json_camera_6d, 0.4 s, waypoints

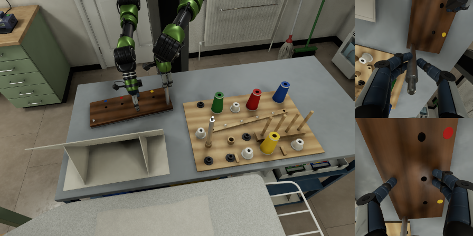R -201 -80 1040, 4 60 80, -22 -78 59, 73, tips 0 -45 145, 12 45 146, -12 46 146. L -53 -157 928, 3 59 80, -34 -75 57, 9, tips 0 14 145, 12 -11 147, -12 -13 147. Base. Camera 813, -4 -60 -80
{"right": {"position": [-0.201, -0.080, 1.040], "rotation": [-0.975, 0.198, -0.105, -0.221, -0.776, 0.590], "gripper": 0.073, "thumb": [0.000, -0.045, 0.145], "index": [0.012, 0.045, 0.146], "middle": [-0.012, 0.046, 0.146]}, "left": {"position": [-0.053, -0.157, 0.928], "rotation": [-0.942, 0.288, -0.175, -0.335, -0.751, 0.570], "gripper": 0.009, "thumb": [0.000, 0.014, 0.145], "index": [0.012, -0.011, 0.147], "middle": [-0.012, -0.013, 0.147]}, "base": [0.000, 0.000, 0.000]}

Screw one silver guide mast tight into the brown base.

{"right": {"position": [-0.201, -0.078, 1.046], "rotation": [-0.975, 0.196, -0.106, -0.220, -0.776, 0.592], "gripper": 0.073, "thumb": [0.000, -0.045, 0.146], "index": [0.012, 0.044, 0.146], "middle": [-0.012, 0.044, 0.146]}, "left": {"position": [-0.052, -0.156, 0.929], "rotation": [-0.939, 0.296, -0.174, -0.342, -0.748, 0.569], "gripper": 0.034, "thumb": [0.000, 0.026, 0.144], "index": [0.012, -0.029, 0.146], "middle": [-0.012, -0.029, 0.146]}, "base": [0.000, 0.000, 0.000]}
